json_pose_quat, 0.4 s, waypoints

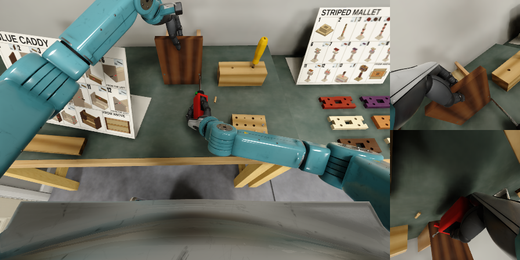R 495 -19 859, 99 -7 -12, -4 71 -70, 33, tips 1 24 122, 24 70 125, 8 75 126. L 665 56 989, -4 -26 -97, -99 10 1, 11, tips 16 -29 125, 21 -55 124, 4 -54 123. Base. Head 0 62. Camera 124 0 1364, 47 0 -88, 0 -100 0
{"right": {"position": [0.495, -0.019, 0.859], "rotation": [0.603, -0.263, 0.701, -0.275], "gripper": 0.033, "thumb": [0.001, 0.024, 0.122], "index": [0.024, 0.070, 0.125], "middle": [0.008, 0.075, 0.126]}, "left": {"position": [0.665, 0.056, 0.989], "rotation": [0.102, 0.664, -0.736, 0.083], "gripper": 0.011, "thumb": [0.016, -0.029, 0.125], "index": [0.021, -0.055, 0.124], "middle": [0.004, -0.054, 0.123]}, "base": [0.000, 0.000, 0.000], "head": [0.000, 1.084]}

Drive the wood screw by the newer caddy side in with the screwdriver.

{"right": {"position": [0.500, -0.018, 0.859], "gripper": 0.018, "thumb": [0.015, 0.067, 0.103], "index": [0.020, 0.042, 0.114], "middle": [0.005, 0.055, 0.119]}, "left": {"position": [0.667, 0.057, 0.988], "rotation": [0.100, 0.661, -0.739, 0.083], "gripper": 0.000, "thumb": [0.015, -0.077, 0.099], "index": [0.018, -0.026, 0.106], "middle": [0.004, -0.046, 0.118]}}
